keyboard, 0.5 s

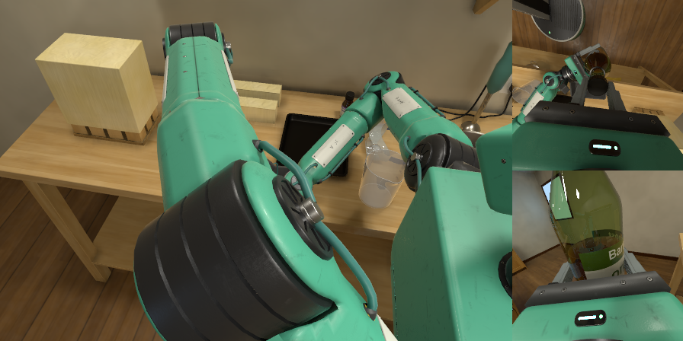R -103 662 461, -91 0 -40, -40 0 92, 80. L -87 475 470, 0 100 0, -98 0 19, 36. Camera 893, 0 74 67, 100 1 0

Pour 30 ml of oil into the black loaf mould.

R> d1 w8 e1 x10 L> e6 x10
